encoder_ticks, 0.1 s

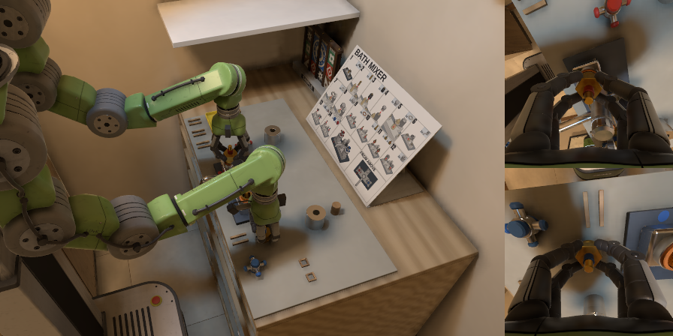R joints -10 -3 37 67 136 126 59, 499 -126 32, 0 0 -100, 7 100 0, 15, tips 19 -15 145, 18 16 146, -18 15 146, -18 -16 146. L joints -10 -9 50 68 54 -141 -136, 487 128 92, 0 0 -100, 94 -34 0, 16, tips 19 15 145, 18 -16 146, -18 -16 145, -18 16 146. Torso joints 842. Base. Camera 280 -682 896, 22 66 -72, 95 -32 0
1937,2016,2472,2805,3590,3482,2720,15,19,-15,145,18,16,146,-18,15,146,-18,-16,146,1936,1948,2612,2827,2667,447,505,16,19,15,145,18,-16,146,-18,-16,145,-18,16,146,842,0,0,2048

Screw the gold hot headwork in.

1937,2015,2472,2805,3589,3483,2719,1,18,12,130,20,-26,118,-16,-25,120,-16,24,120,1936,1956,2590,2848,2675,437,367,16,19,16,145,18,-17,146,-18,-17,145,-18,17,146,842,0,0,2048
